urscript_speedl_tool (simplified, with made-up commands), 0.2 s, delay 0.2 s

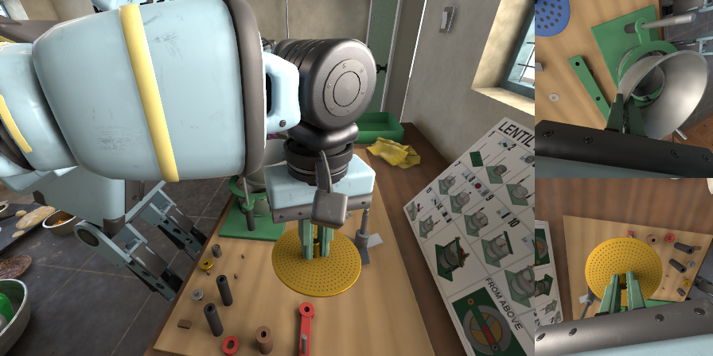R 42 251 224, 0 100 0, -99 0 -15, 11. L 28 277 521, -24 94 24, -68 -34 65, 5. Base. Camera 1265, -5 52 85, 100 9 0

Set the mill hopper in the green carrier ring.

right: speedl(in_tool([0.000, 0.000, 0.000, 0.00, 0.00, 0.00]), a=5)
right: rq_move(254)
left: speedl(in_tool([0.009, 0.006, 0.009, 0.00, 0.00, 0.00]), a=5)
left: rq_move(255)
set_base([0.000, 0.000, 0.00])
